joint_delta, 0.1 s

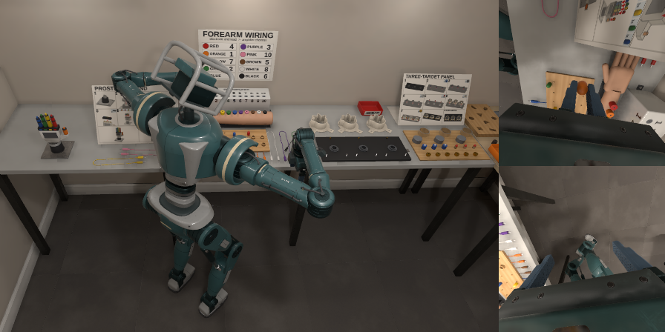R joints 92 91 -84 136 -85 95 -90, 290 -343 1023, 0 0 -100, -71 -70 0, 110. L joints 71 75 -73 123 -95 91 -5, 365 319 972, 1 0 -100, 79 62 1, 18. Torso joints 425. Base. Camera -728 -755 2120, 60 38 -71, 59 -81 6

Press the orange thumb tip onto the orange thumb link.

L512588524544546514461482 B500500500
